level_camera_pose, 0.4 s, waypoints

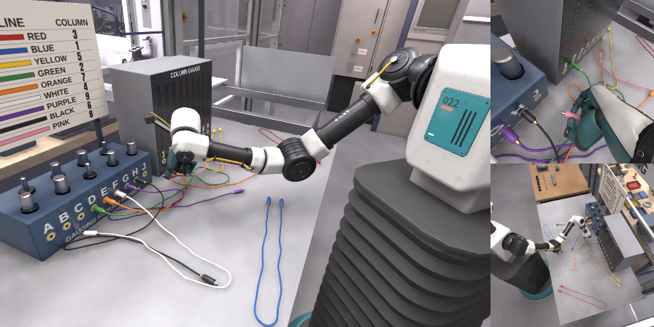R -195 465 713, -34 92 -21, 14 27 95, 2, tips 18 34 106, 19 57 108, 7 45 62, -10 43 56, -22 42 51. Base. Camera 515, 4 48 87, 100 -8 0
R451616428466592479514527595002t500500500i500500500m500500500r500500500l500500500 B500500500

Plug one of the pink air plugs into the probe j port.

R446618427449586497534524591000t501505497i501495497m500499501
